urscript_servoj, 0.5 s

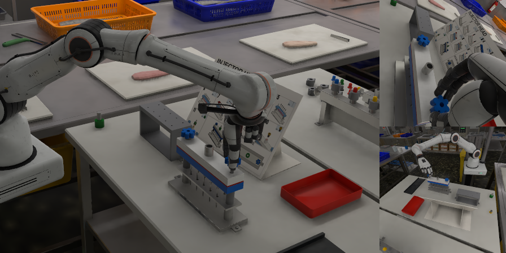R joints 63 49 54 0 110 -148, 460 -513 1061, 1 1 -100, 71 71 1, 31, tips 22 40 177, 34 92 178, 8 93 178, -14 61 79, -31 60 72. Torso joints 580. Base. Camera -518 -1332 1811, 62 63 -46, 72 -69 4
servoj([1.0994, 0.8510, 0.9461, -0.0015, 1.9255, -2.5793])
rq_move(196)
set_thumb([0.022, 0.040, 0.177])
set_index([0.034, 0.092, 0.178])
set_middle([0.008, 0.093, 0.178])
set_ring([-0.014, 0.061, 0.079])
set_little([-0.031, 0.060, 0.072])
set_torso([0.580])
set_base([0.000, 0.000, 0.0000])

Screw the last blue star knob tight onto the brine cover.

servoj([1.1197, 0.7454, 1.1336, 0.1638, 1.6691, -2.3429])
rq_move(224)
set_thumb([0.023, 0.054, 0.173])
set_index([0.033, 0.085, 0.176])
set_middle([0.008, 0.086, 0.176])
set_ring([-0.015, 0.060, 0.080])
set_little([-0.030, 0.059, 0.072])
